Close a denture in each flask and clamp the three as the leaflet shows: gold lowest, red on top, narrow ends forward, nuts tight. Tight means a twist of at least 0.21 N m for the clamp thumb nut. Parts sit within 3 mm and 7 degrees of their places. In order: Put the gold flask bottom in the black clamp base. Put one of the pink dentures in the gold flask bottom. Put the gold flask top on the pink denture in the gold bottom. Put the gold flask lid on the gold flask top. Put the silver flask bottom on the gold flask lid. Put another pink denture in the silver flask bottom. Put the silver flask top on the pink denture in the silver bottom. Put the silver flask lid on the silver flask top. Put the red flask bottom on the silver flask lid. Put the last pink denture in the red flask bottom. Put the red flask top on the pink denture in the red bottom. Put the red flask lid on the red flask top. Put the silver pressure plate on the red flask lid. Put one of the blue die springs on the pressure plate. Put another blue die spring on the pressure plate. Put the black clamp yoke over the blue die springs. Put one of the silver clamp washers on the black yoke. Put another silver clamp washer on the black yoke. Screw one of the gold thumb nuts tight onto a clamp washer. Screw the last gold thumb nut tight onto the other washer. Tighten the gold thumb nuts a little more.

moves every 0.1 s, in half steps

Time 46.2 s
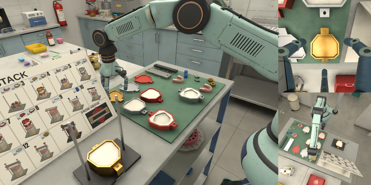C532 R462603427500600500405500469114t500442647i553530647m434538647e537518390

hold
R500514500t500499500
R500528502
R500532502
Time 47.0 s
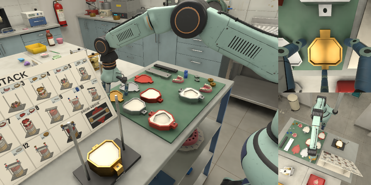C532 R462611427500600500405500469113t500442646i552531646m434538647e536521391

Ri500499500
Ri500498500
Rt500501500i500497501
Ri495496500m505498499
R500502500502498500500t500506500i489493500m510495499
R500500500i490493500m510495500
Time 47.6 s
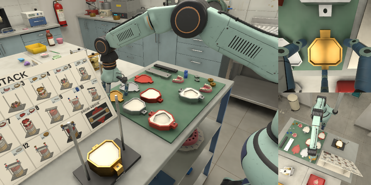C532 R462611427500600500405500468108t500443646i550530646m438536647e536521391

Ri489493500m502499500
Rt500503500i489494500m499501500
Rt500502500i489494500
Rt500503500i501500500m499501500
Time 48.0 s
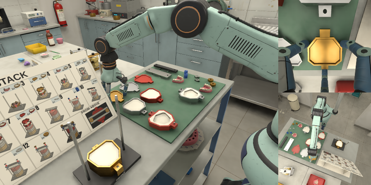C532 R462611427500600500405500468098t500449646i543525647m439536646e536521390

Rt500505500i501500500
Rt500505500
Ri491495500m510494502
Rt500517497i473484494m529483501
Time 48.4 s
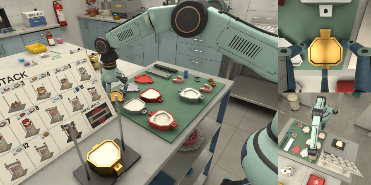C532 R462611427500600500405500468097t500452647i544526646m440535646e536521390

Rt500530492i458475484m545474495
R500502500t500534490i455474480m550472492
R502500500
R500492502i456476481
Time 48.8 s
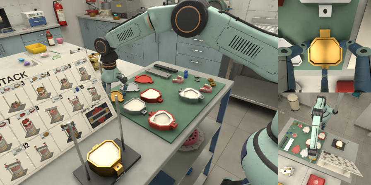C532 R462611427500600500405500468093t500453646i542524646m441534647e536520390

R500482502
R498462500
R498444500
R498424498
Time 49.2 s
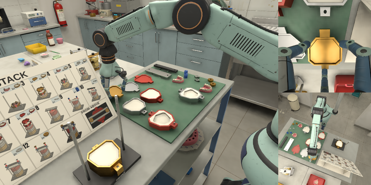C532 R461604427500600500405500468093t500453646i542524646m442534647e537518390

R500410498
R500402500
R502396500
R504394500
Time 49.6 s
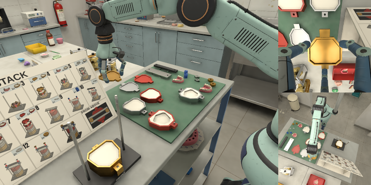C532 R462580427500600500405500468093t500453646i542523646m441534647e539513388

R504392500
R504394499
R505398489
R513418461i456478481m550473491
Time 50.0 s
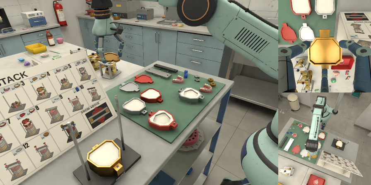C532 R462560426500600500405500468092t500453646i542523646m442534647e539512388

R521440430
R529464409
R532482401
R531490399500502500500
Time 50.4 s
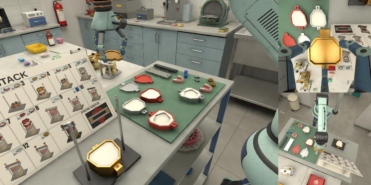C532 R469552405500600501405500468092t500453646i542523646m442534647e549495377

R529490397
R529492399
R529494399
R528492401i455479481
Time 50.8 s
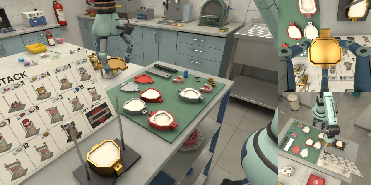C532 R475551383499600501405500469092t500453646i542523646m442534647e559483367

R525490400
R510494401
R496496399
R483498395498502498500
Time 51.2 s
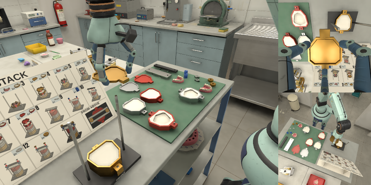C532 R476550361500600501405500469092t500453646i542523646m441534647e564479359

R476498398
R472500398
R474508402
R481538423
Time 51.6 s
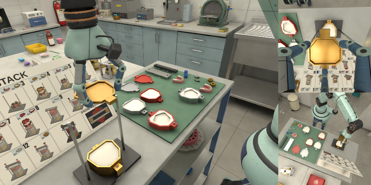C532 R471552339500600501405501470092t500454646i542524646m441534647e557483352

R490570450498500502500
R497590479i454480481m550473491
R500600496
R502602502
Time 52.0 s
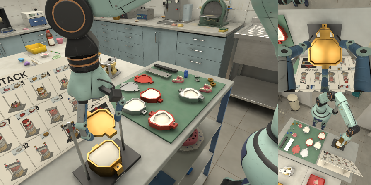C532 R470572335500600500405500470092t500454646i542524646m441534647e553486349

R502600502
R502590502
R502574502
R502558502
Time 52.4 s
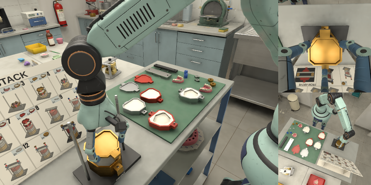C532 R470590335500600500405500470092t500454646i542524646m441534647e548491349

R502540502
R502522502
R502512500
hold
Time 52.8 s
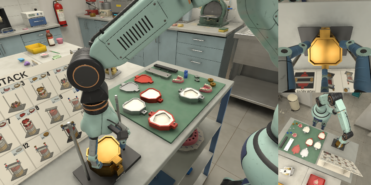C532 R470597335500600500405500470092t500454646i542524646m441534647e546493349

hold
Ri454480481m550474492
R500498500
hold
R500500500
R500504498
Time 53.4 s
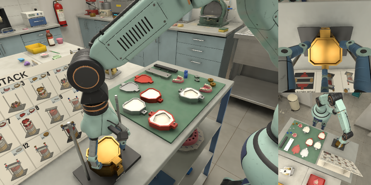C532 R470597335500600500405500470092t500454646i541525646m441535647e546493349

R500506500
R498506500
R498506500
R500508500
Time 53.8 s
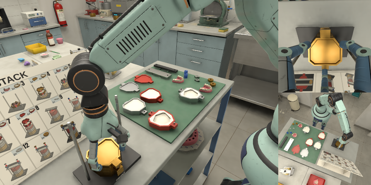C532 R470599335500600500405500470092t500454646i541525646m441535647e545494349

R502508500
Rt500530491i454480481m550474492
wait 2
R500504500t500522495i466484490m537481498
Rt500506499i489495499m511494502
R500502500t500499500i501500500m499501500
R500500500t500497500i503502500m497502500
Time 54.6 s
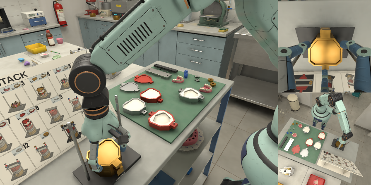C532 R470600335500600500405500470095t500454646i542526646m439536646e545494349

R500492500t500494500i505503500m496502500
R500480500t500474500i520511500m490506500
R498462500t500472500i523512499m491504500
R498446498t500480500i517509499m495502500
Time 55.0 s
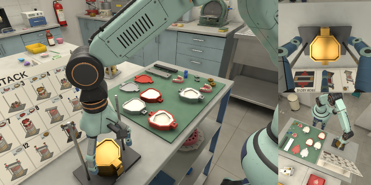C532 R470594335500600500405500470135t500428646i562536647m429542646e546492349

R498420498t500492500i506503500
R498400498t500499500
R500394498t500501500m503498500
R502396498m506497500
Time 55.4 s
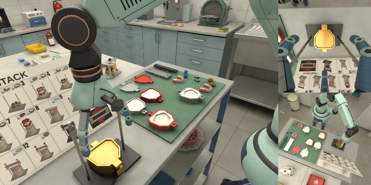C532 R470575334500600500405500470138t500425646i565538647m430541646e552487349

R502396502m506497500
R505398509
R519410523m501499500
R537428539
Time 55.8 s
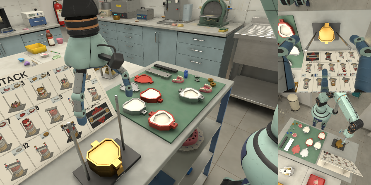C532 R472553337500600500405500470133t500426646i564538647m436538646e558483350

R555462557
R568494571
R571518573
R568532571
